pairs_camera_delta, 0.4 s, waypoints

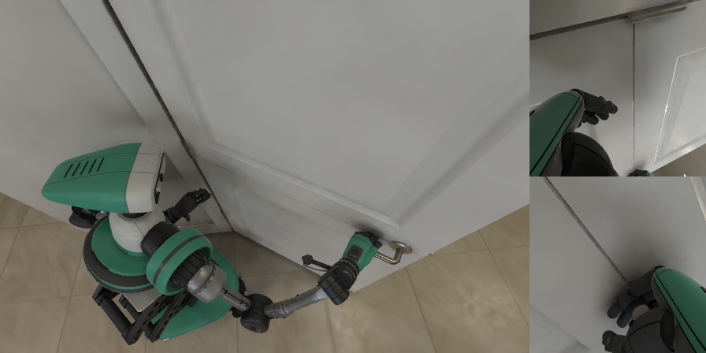R 311 215 825, 56 18 81, 37 -93 -5, 12, tips 15 32 124, 21 61 125, 4 58 125, -12 61 122, -28 64 110. L -263 109 1003, 69 9 -72, -44 84 -31, 96, tips 15 12 123, 21 -106 124, 4 -106 125, -13 -107 122, -28 -104 102. Camera 1738, -7 -50 -87

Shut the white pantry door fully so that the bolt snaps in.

R: position x=+41 y=-61 z=+32 rotation rx=-4.1 ry=+1.3 rz=-5.0 grip=+3 thumb thumb_x=+0 thumb_y=-1 thumb_z=+1 middle middle_x=+0 middle_y=+6 middle_z=+1 ring ring_x=+0 ring_y=+0 ring_z=+0 little little_x=+0 little_y=+0 little_z=-1 | L: position x=+1 y=-1 z=+1 rotation rx=-0.1 ry=-0.1 rz=+0.0 thumb thumb_x=+0 thumb_y=+0 thumb_z=+0 index index_x=+0 index_y=+0 index_z=+0 middle middle_x=+0 middle_y=+0 middle_z=+0 little little_x=+0 little_y=+0 little_z=+0
